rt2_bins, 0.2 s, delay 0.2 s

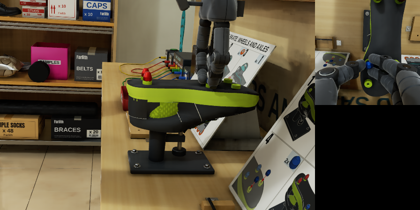R 697 -174 209, 0 0 -100, 1 100 0, 4, tips 0 -15 176, 15 11 177, -15 12 178. Base. Camera 473 -968 359, 14 96 -26, 99 -13 7

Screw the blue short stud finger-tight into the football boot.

0 127 128 128 128 128 57 255 128 128 128 128 128 128 128 128 128 128 128 128
